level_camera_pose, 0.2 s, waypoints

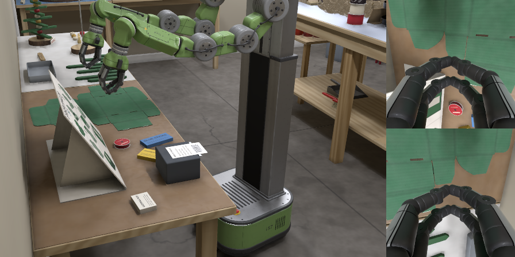R -470 598 1937, -28 93 -22, -87 -34 -35, 0, tips 18 -6 146, 18 3 146, -18 4 146, -18 -5 146. L -324 595 1621, -34 94 -6, 85 34 41, 0, tips 18 5 146, 18 -4 146, -18 -5 146, -18 5 146. Base. Camera 1574, 0 42 91, 100 -1 0
R383650734472593478413466465000t500500500i500500500m500500500r500500500 L419649655466594494585534541000t500500500i500500500m500500500r500500500 B500500500

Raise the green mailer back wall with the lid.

R382658734472594478413466465000t500528481i500460468m500459466r500542466 L418658654t500472480i500541467m500541467r500459467
